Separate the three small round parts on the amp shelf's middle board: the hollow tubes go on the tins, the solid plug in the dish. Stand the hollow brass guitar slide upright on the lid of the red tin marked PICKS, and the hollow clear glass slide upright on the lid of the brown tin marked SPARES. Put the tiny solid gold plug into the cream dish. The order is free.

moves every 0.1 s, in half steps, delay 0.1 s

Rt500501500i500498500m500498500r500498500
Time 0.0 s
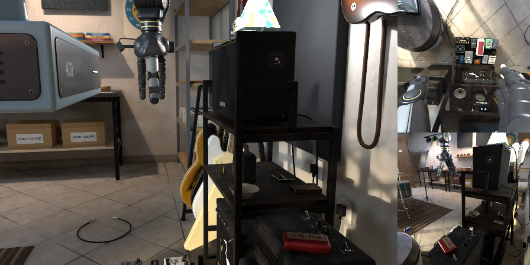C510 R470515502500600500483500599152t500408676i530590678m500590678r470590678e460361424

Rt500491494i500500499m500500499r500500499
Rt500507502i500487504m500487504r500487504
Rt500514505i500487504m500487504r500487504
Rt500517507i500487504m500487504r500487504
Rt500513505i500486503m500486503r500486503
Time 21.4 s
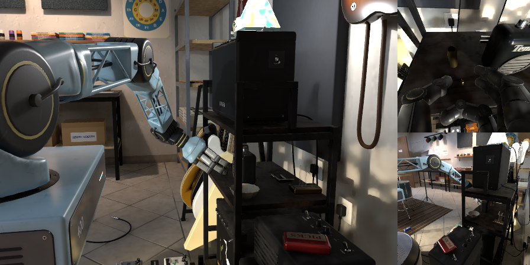C510 R525592578581559502503499400051t500462676i530530678m500536678r470475619e458491477

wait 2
R500500500t500510500m500494500
Rt500506502m500492499
Rt500506502m500492499
Rt500507501m500493499
Rt500507501m500493499
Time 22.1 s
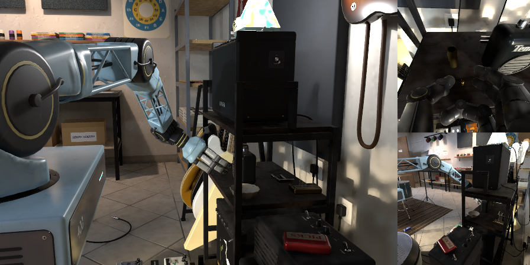C510 R525592578581559502503499400035t500469678i530530678m500528677r470475619e458491477

Rt500508501m500493499
Rt500509500m500493499
Rt500511498m500494499
Rt500514496m500494499
Rt500516494m500494499
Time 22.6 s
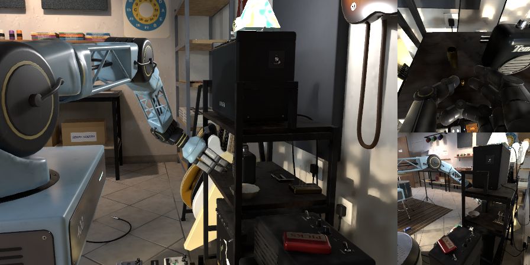C510 R525592578581559502503499400012t500482677i530530678m500518676r470475619e458491477

Rt500516493m500494499
Rt500511495m500494499
R500498500t500505498m500493498
Rt500499501
R500496500t500494503
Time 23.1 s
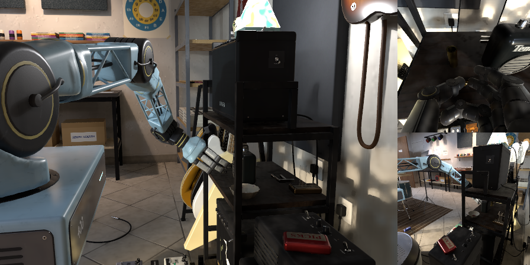C510 R525592578581559502503499400003t500490674i530530678m500517677r470475619e458491477

R496494500t500489504
R491490499t500488503
R486486492
R483484481501502498500t500505498
R482484464t500507498
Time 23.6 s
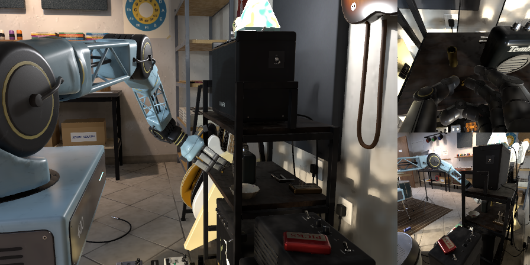C510 R523589576581558502503500400008t500479678i530530678m500511674r470475619e456487477

R505502507500500500500m500499500
R513506521499498502500
hold
hold
hold
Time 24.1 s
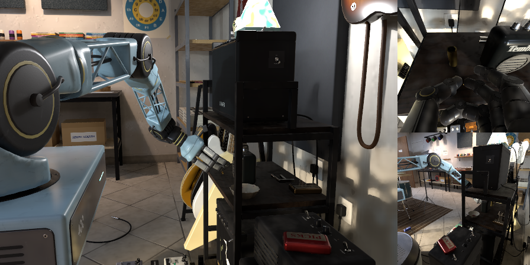C510 R523590577581559502504499400001t500485676i530530678m500510674r470475619e457488477

Rt500494499m500508503
R499504502m500507502
Rt500493499m500506501
R500498500t500492500m500506501
Rt500491501m500506501
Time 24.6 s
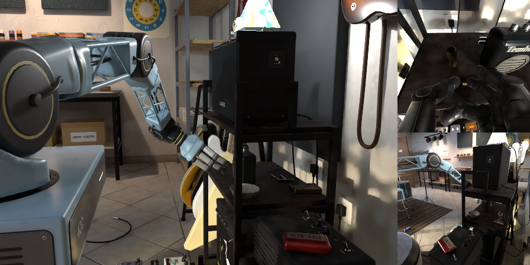C510 R523590577581559503504499400016t500478675i530530678m500518677r470475619e457488477

Rt500490501m500506501
Rt500490501m500506501
Rt500490500m500506500
Rt500490500m500506500
Rm500506500
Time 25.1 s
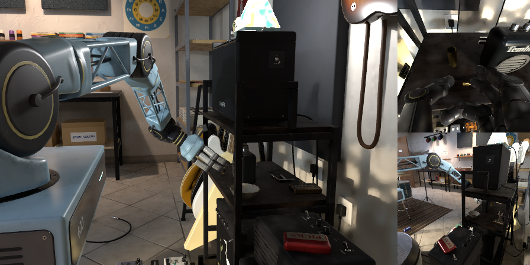C510 R523590577581559503504499400040t500463676i530530678m500527677r470475619e457488477

Rm500507501
Rm500507501
R500498500500502500500m500508500
R496496500500506500500
R488492500500510500500
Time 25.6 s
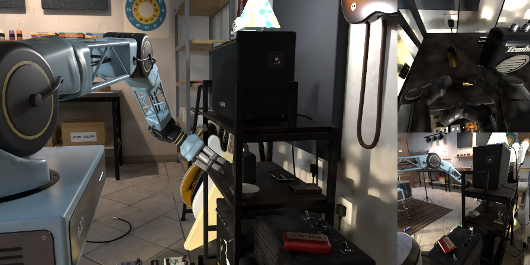C510 R523589577581559501502499400054t500459676i530530678m500537678r470475619e457489477

R476486502500518500500
R468480502501526498500
R466478503501528498500
R468478500500528500500
R474482501500524500500
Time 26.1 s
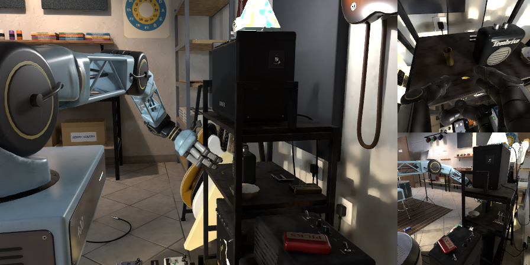C510 R516584577580559485482500402055t500459676i530530678m500538678r470475619e453503479

R481490501500518500500
R491496499
hold
hold
hold
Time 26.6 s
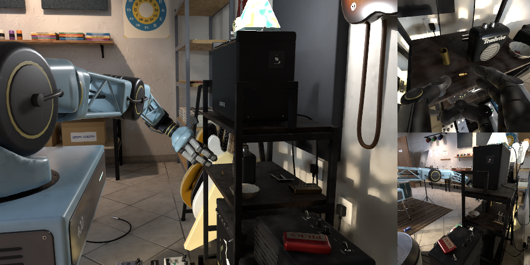C510 R513583577578559479474500403055t500459676i530530678m500538678r470475619e451516479

hold
Rt500495502i500510503m500505502r500505515
Rt500482504i500528504m500521504r500538552
Rt500464504i500565496m500538503r500603558
Rt500456499i500573483m500540499r500632523
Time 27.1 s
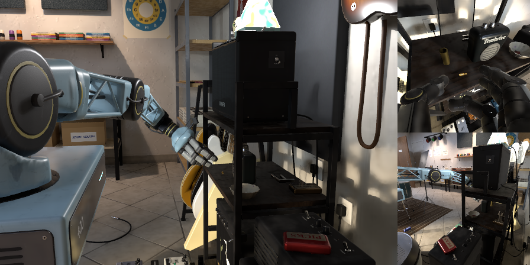C510 R513583577578559479474500403093t500443680i530563683m500560682r470513673e451516479

Rt500468497i500553481m500529496r500603490
Ri500525486m500516496
Rt500489496i500513490r500518489
Ri500510492r500511492
Rt500497498i500508494m500499500r500509493
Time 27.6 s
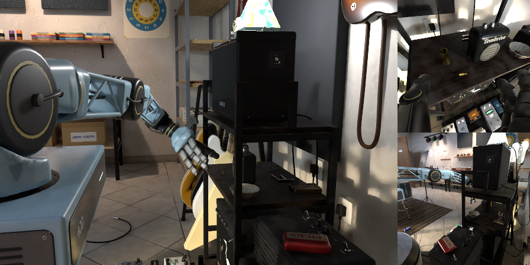C510 R513583577578559479474500403152t500409677i530620660m500590678r470619662e451516479

Rt500503499m500496500
R503502499502502501500t500507500m500492500
R505504499t500509500m500491500
R505506499501502503500t500510500m500490500
R505506499t500510500m500490500
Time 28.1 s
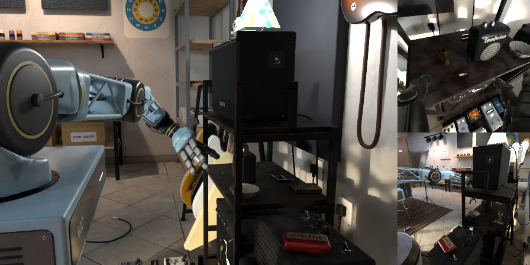C510 R514584577577560478473500404136t500418676i530625657m500578679r470625657e451518479

R505508499501502503500t500508499m500490499
R507506500502502504500t500506499m500490499
R507504500501500505500t500506500m500490500
R507502500t500507500m500490500
R505504499501502503500t500508500m500489500
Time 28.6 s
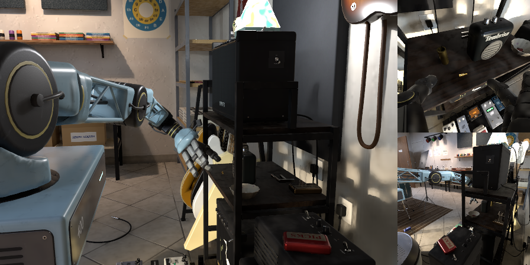C510 R516585577575562478472500404110t500429676i530625657m500562678r470625657e453519479

R505508499501502503500t500509500m500489500
R505508499502502504500t500509500m500489500e504528498
R508504498502502504500t500509500m500488496e505506499
R509508496t500509500m500488490e507492500
R511506497500500504500t500509500m500489486e512476500
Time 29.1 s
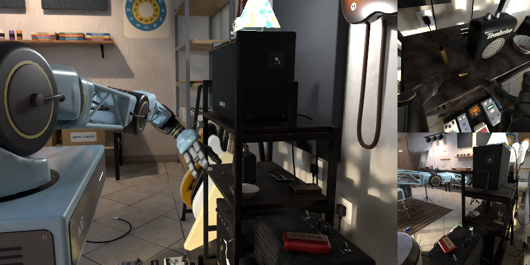C510 R517588576573564478470501405078t500441676i530625657m500542673r470625657e454524478

R511506497502500508500t500509500m500490487e519470504
R515502497504502509500t500509498m500491492e522464501
R514502496503502511500t500510493m500497496
R515504495503500511500t500511488m500498499
R516502496503500511500t500511485m500497500
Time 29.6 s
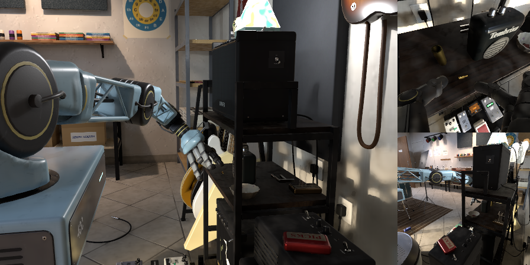C510 R521590576568570478469500405051t500457670i530625657m500531660r470625657e459516478

R515500495505500512500t500510488
R515508495505502512500t500509493m500498500
R517500494505502512500t500499503i500499501m500495498r500499501
R515500495503500511500t500494504i500500499m500499500r500499500
R515502497503500511500t500497499i500500499m500501500
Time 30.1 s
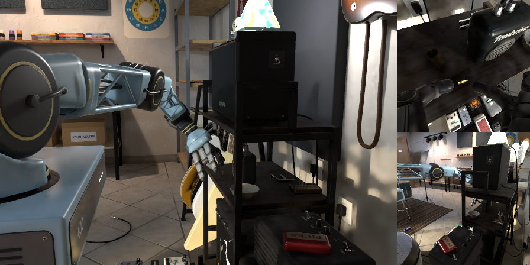C510 R524590574561577480469500405039t500464661i530624658m500526659r470624658e465507477

R516504496503500511500t500503497i500501499r500501499
R514502496503500511500
R511502497502500508500
R507500500t500503499
Rt500503500r500503497
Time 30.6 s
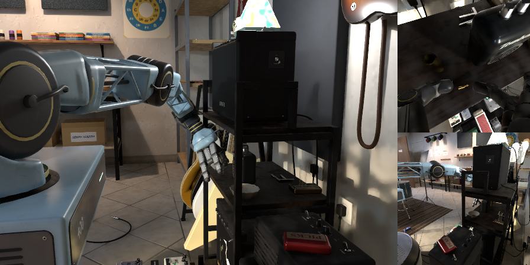C510 R527591574555582482469500405038t500467658i530625656m500529660r470623659e470505476

hold
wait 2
R500504500
R498508499
R498510499
R497508501
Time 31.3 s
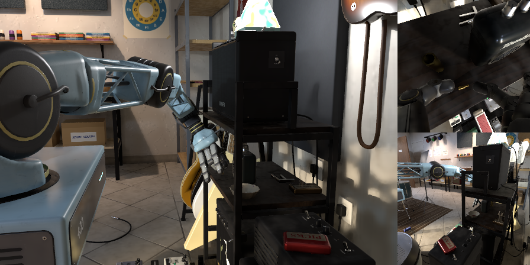C510 R527592574555582482469500405036t500469658i530625657m500529660r470622659e470506476

R498508499
R498510499
R500506500
R500508500
R500508500
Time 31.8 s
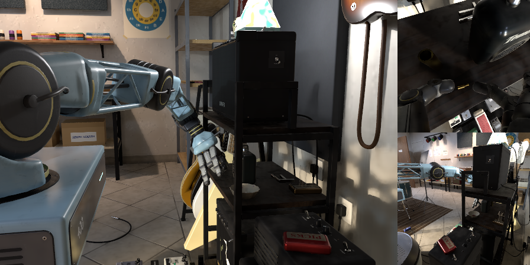C510 R527595574555582482469500405036t500469658i530625657m500529660r470622659e469508476

R501508498
R500510500
R500498500
R498498499
hold
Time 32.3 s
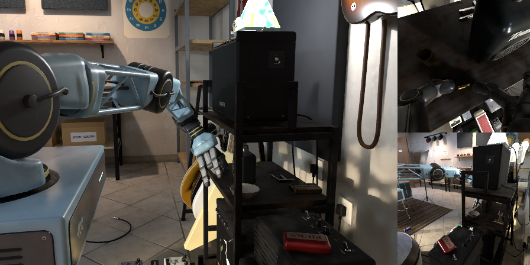C510 R527595574555582482469500405036t500470658i530625657m500529660r470622659e469508476

hold
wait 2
Rt500503500m500497500r500503497
Rt500506500m500493500
Rt500509500m500491500
Rt500500499m500499500r500503497
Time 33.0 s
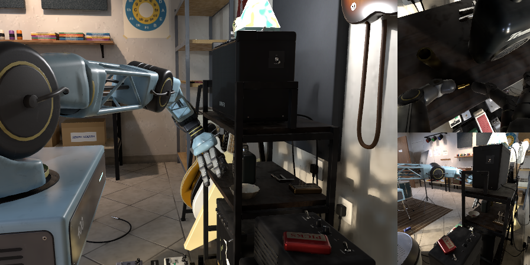C510 R527595574555582482469500405025t500474658i530625657m500523660r470622660e469508476

Rt500501499i500496504m500498499r500501499
Rt500500499i500493506m500498499r500498502
Ri500493506m500497499r500496503
Rt500500501i500503497m500500501r500505495
Rt500503501m500498501
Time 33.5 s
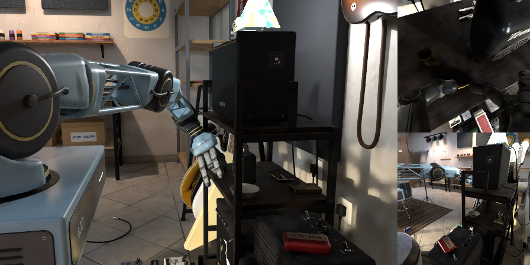C510 R527595574555582482469500405022t500475657i530620661m500521659r470616664e469508476

Rt500505501m500496501r500508493
Rt500505500
Rt500500499m500499500
Rt500500499i500497503m500497498r500502498
Ri500493506m500496497r500498502
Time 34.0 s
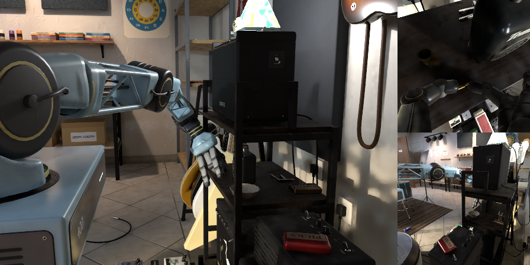C510 R527595574555582482469500405017t500478658i530624657m500519660r470621660e469508476

R501500498t500502500i500493506m500496498r500496503
R501502498i500492506r500496503
Ri500492506
Rt500502499i500492506r500495504
R500500500i500493505r500494504
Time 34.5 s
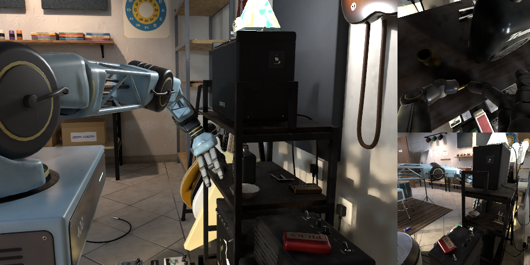C510 R527595574555582482469500405016t500478657i530612667m500518660r470615665e470508476

Rm500496498r500497502
hold
Rr500498501
hold
Ri500499500r500497502
Rr500496502
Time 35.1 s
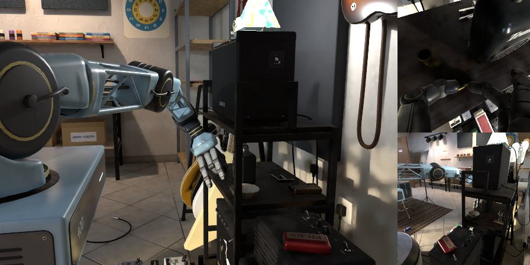C510 R527595574555582482469500405015t500479657i530607670m500518660r470607670e470509476

Ri500498501
hold
R499500497
R499500495
R498500492500496500500
R497500489499494502500t500501500m500496498
R495500485499492502500t500501501m500497499
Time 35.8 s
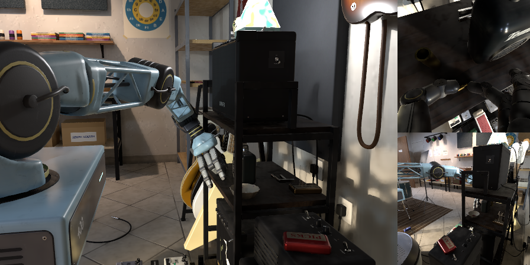C510 R527595573555582483470500405013t500479657i530605671m500516659r470605671e471502475

R495498485500490500500t500501500i500502499r500502499
R496498484500488500500t500501500i500503498r500503498
R496500484500488500500t500502500i500503498r500504498
R500500500500500500500t500501501i500516489m500502502r500516489
Rt500501501i500515489r500515489
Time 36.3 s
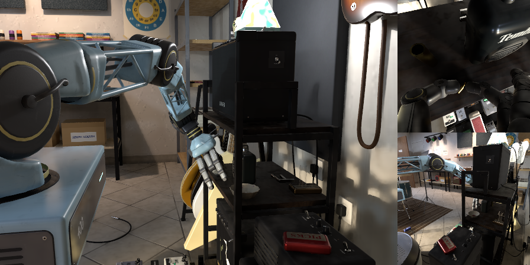C510 R525595569557581488479500402010t500481657i530609669m500514659r470610668e473491474

Ri500512490r500512490
hold
Rm500501500r500505496
Ri500505496
R500500500501504503500r500503497
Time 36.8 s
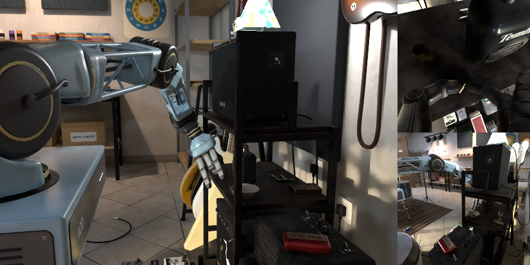C510 R526595570556582486476500403011t500482657i530620661m500516660r470623658e473493474

R497500501501512503500
R495500504501518505500t500499501
R493500508503520506500
R497500505501518505500
R498500503501512503500
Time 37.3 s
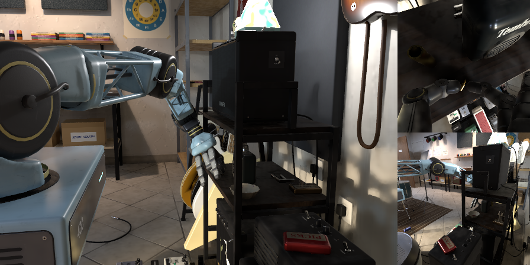C510 R525595571551584481464500407012t500481658i530625657m500517660r470625657e472504475

R497500501501506503500
hold
hold
hold
Rt500504500m500496500
Rt500505500m500495500
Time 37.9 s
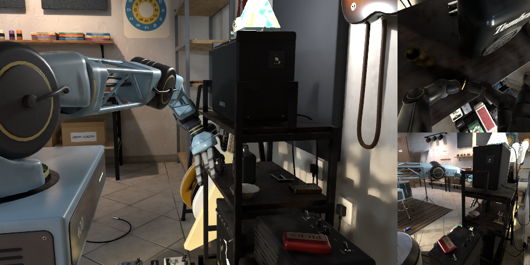C510 R524595571548585479461500408010t500482658i530625657m500516660r470625657e471506475

Rm500495500
Rt500504500m500495500
Rt500503500m500495500
Rt500503500m500495500
R500502500t500500499i500499501m500497498r500499501
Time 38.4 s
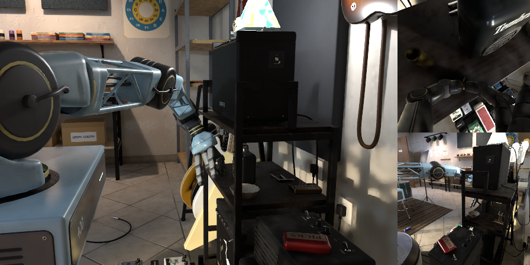C510 R524595571549585479461500408001t500487658i530625657m500510661r470625657e471506475

Rt500501498i500495504m500495496r500493506
Ri500493506
Ri500493506r500492506
Ri500492506r500492506
Ri500492506r500492506
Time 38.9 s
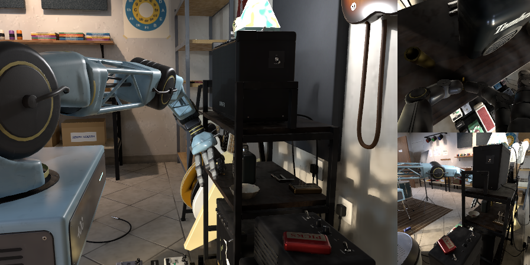C510 R524596571549585479461500408001t500486657i530616664m500510660r470615664e471506475

Ri500492505r500492505
Ri500492505r500492505
Ri500493504r500492505
Ri500493504r500493504
hold
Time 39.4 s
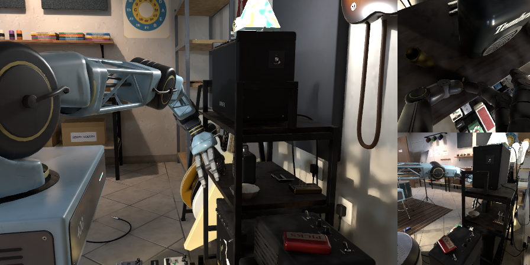C510 R524596571549585479461500408001t500486657i530604671m500510660r470603672e471506475

Ri500495502r500497501
hold
R500498500
R500496500
R503492499i500501500m500496498r500501500
R503488499t500501500i500505498m500498499r500504498
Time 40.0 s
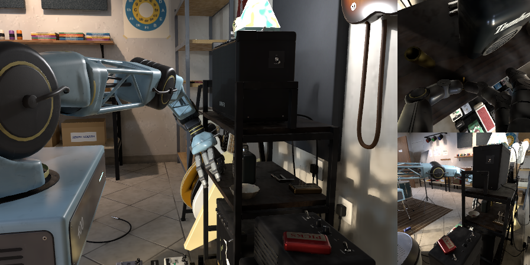C510 R524595572548585479461500408001t500486657i530599674m500510660r470600673e471506475

R501490498i500507497r500506497
Ri500507496m500497499r500507496
R500498500i500505497
Rr500504498
Rt500502499i500502499
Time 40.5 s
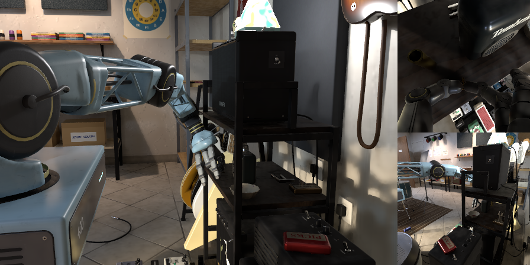C510 R524594572549585479461500408001t500486658i530608669m500510660r470608669e471505475

R499498495499500497500r500501499
R495496485499500495500i500501499
R492490474496500491500
R490486462494502490500
R493486448494502487500
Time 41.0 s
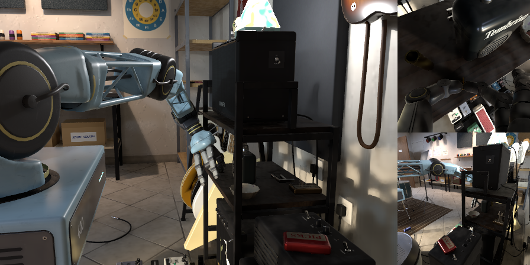C510 R523593568552582478461500408001t500486658i530610668m500510660r470609668e471496475

R501486431495502485500
R505488424493502484500
R509488422491504483500t500503499i500499501m500496498r500499501
R508488423491504483500i500497502r500497502e484446491
R509486422491506483500i500495503m500495497r500495503e479452492
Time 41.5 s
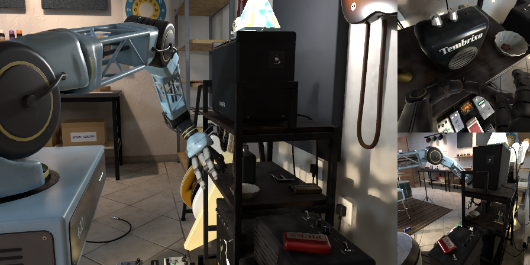C510 R524590550563573472459501409001t500486658i530610668m500510660r470609668e471476471

R508486423489508482500t500503498i500494503r500494503
R509486424488508481500i500494503r500495503
R509486429489508482500r500496502
R510488434492510486500i500497502r500497502
R513492438494512490500
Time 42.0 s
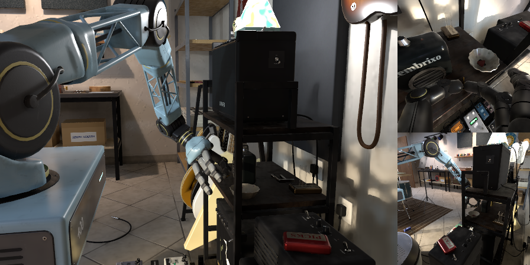C510 R527586530571560464454500411001t500486658i530602672m500510660r470602673e467467469

R515496439495512493500
R514496444496512495500
R517496452498512496500
R516500461497512498500
R515502470498512499500t500502499i500502499m500496498r500502499e507502500
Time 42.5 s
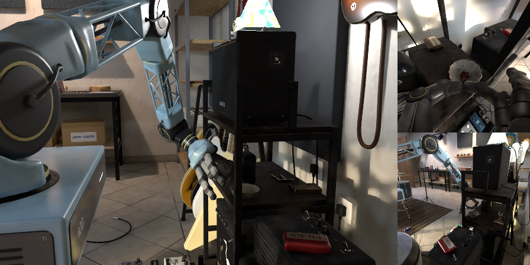C510 R531585516571555455446501416001t500486658i530601673m500510660r470601674e470463467

R515504479500510500500i500505497m500497498r500505497
R513502482500506500500i500507496r500507496
R510502487500504500500i500506496r500506496
Ri500505497r500505497
hold
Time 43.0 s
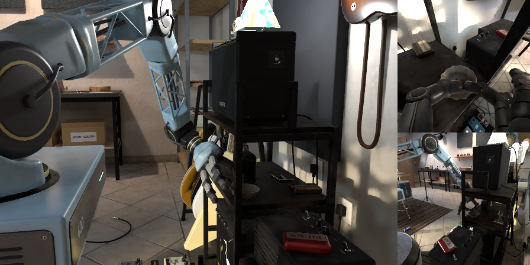C510 R534585511568554451441501419001t500486658i530607669m500510660r470607669e471463467

hold
R501500498499502502500
R505502499501506503500
R510502499504510505500
R513504498505512507500e516504496
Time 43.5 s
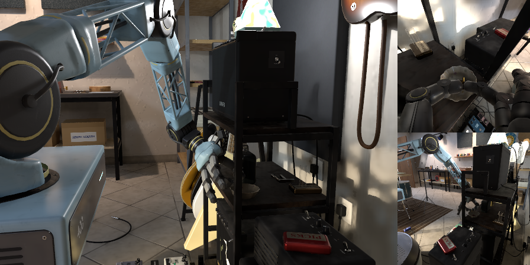C510 R535586510565556448438500422001t500486658i530610668m500510660r470610668e473464467

R513504498507512508500e511502497
R510506499507510508500e504502500
R507504500506508506500
R507506500506506506500e500500500
R506506497506506506500
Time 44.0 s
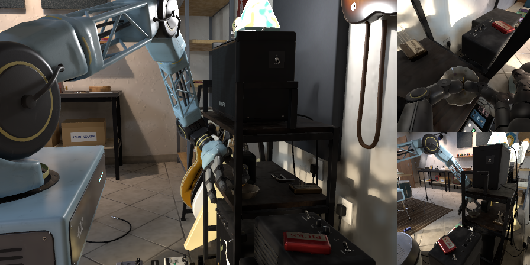C510 R537588510557563446431500427001t500486658i530610668m500510660r470610668e475465466

R504502498
Re496500502
hold
R500500500
Rm500498499
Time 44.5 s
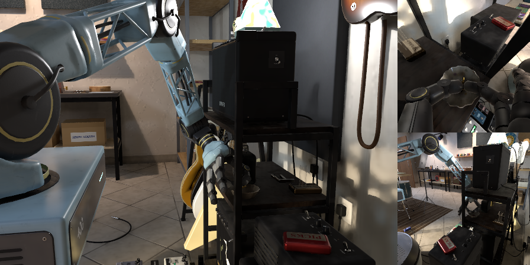C510 R537588510555564446430500428001t500486658i530610668m500510660r470610668e474464466

Rt500501500m500499500
Rt500499500m500501500
hold
Rt500498500i500501499m500502500r500501499
Rt500496500i500508495m500505500r500508495
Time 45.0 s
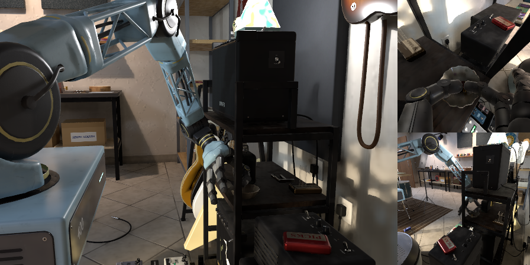C510 R537588510555564447430500428002t500485658i530610668m500511660r470610668e474464466

Rt500498500i500511492r500511492
Ri500510492r500510492
Rr500505495
R500498500i500506495r500503497
Ri500506494
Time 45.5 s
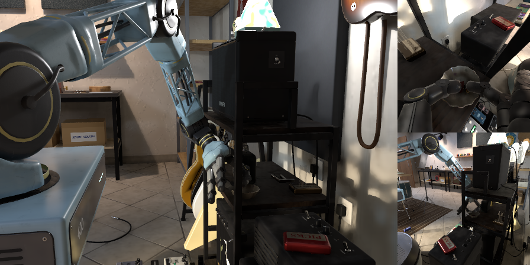C510 R537588510555564447430500428009t500483658i530619662m500515660r470618663e474464466

R501496498i500505496r500503497
Ri500504496
Rr500505496
Ri500505496
R498500499498500499500i500503497r500506495
